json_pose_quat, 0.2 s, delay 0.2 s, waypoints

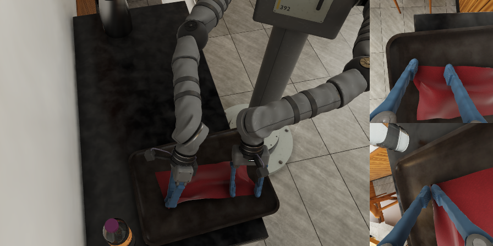R 844 -205 930, 52 -5 -86, -77 -47 -44, 2. L 733 -4 928, 40 14 -91, 34 -94 0, 60. Camera 1115 -63 1865, -50 -18 -85, -34 94 0
{"right": {"position": [0.844, -0.205, 0.930], "rotation": [0.117, -0.821, 0.504, -0.242], "gripper": 0.002}, "left": {"position": [0.733, -0.004, 0.928], "rotation": [0.038, -0.962, -0.167, -0.214], "gripper": 0.060}}

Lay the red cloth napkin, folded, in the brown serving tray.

{"right": {"position": [0.844, -0.205, 0.929], "rotation": [0.118, -0.820, 0.505, -0.241], "gripper": 0.000}, "left": {"position": [0.730, 0.000, 0.928], "rotation": [0.039, -0.962, -0.168, -0.214]}}
